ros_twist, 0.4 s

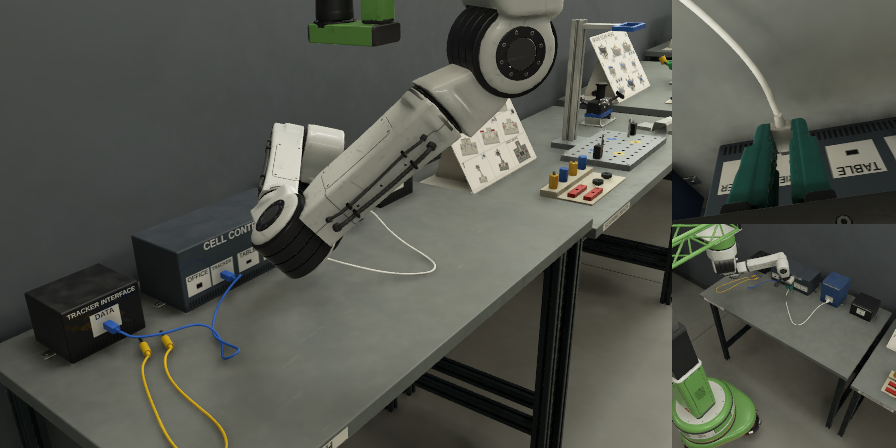R 792 -77 87, 35 0 -94, 0 100 0, 15. Base. Camera -76 805 629, 61 -70 -38, -76 -64 -5

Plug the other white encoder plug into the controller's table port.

twist: {linear: {x: 0.051, y: 0.089, z: -0.036}, angular: {x: 0.00, y: 0.00, z: 0.00}}
gripper: {position: 0.006}
cmd_vel: {linear: {x: 0.000, y: 0.000}, angular: {z: 0.000}}
